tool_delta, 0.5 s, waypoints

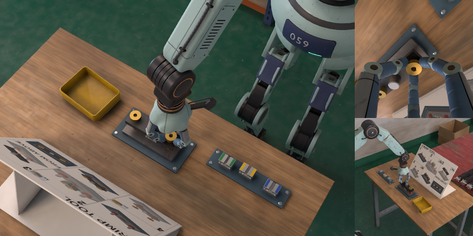R -7 1114 587, 0 100 0, -29 -1 -96, 23, tips 0 -19 146, 17 9 146, -17 9 146. Base. Camera 1191, 1 87 50, 100 -1 0

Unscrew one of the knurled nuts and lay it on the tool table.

R500500500501500364485t500509496i489493494m513494494 B500500500
